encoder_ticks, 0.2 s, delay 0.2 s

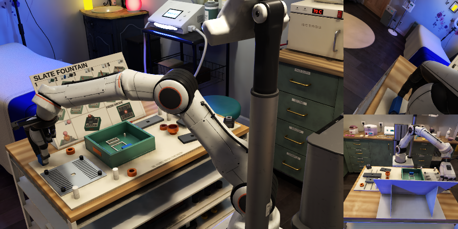R joints -29 31 73 -41 53 32, 746 321 41, 2 0 -100, 100 -5 2, 20, tips 21 37 177, 21 96 178, 9 61 105, -14 57 94, -31 56 84. Torso joints 350. Base. Camera -447 727 740, 68 -59 -43, -67 -74 -5
1716,2403,2879,1577,2648,2414,20,21,37,177,21,96,178,9,61,105,-14,57,94,-31,56,84,350,0,0,2048

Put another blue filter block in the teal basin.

1715,2401,2873,1578,2656,2407,3,23,54,173,24,79,174,9,61,98,-14,57,88,-29,57,79,350,0,0,2048
